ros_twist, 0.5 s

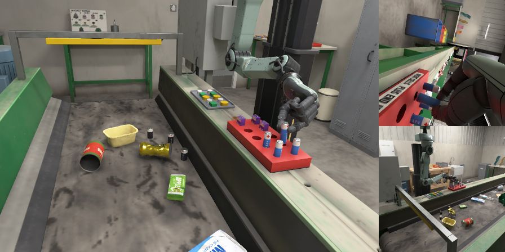R 194 470 285, 78 42 -46, -44 90 6, 2, tips 20 41 149, 21 70 150, 8 54 76, -14 52 67. Base. Camera 681 1051 590, -30 -86 -41, -95 30 5

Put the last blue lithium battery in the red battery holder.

twist: {linear: {x: -0.002, y: 0.007, z: -0.009}, angular: {x: -0.07, y: 0.00, z: 0.00}}
gripper: {position: 0.000}
thumb: {thumb_x: 0.000, thumb_y: 0.000, thumb_z: 0.000}
index: {index_x: 0.000, index_y: 0.000, index_z: 0.000}
middle: {middle_x: 0.000, middle_y: 0.000, middle_z: 0.000}
ring: {ring_x: 0.000, ring_y: 0.000, ring_z: 0.000}
cmd_vel: {linear: {x: 0.000, y: 0.000}, angular: {z: 0.000}}
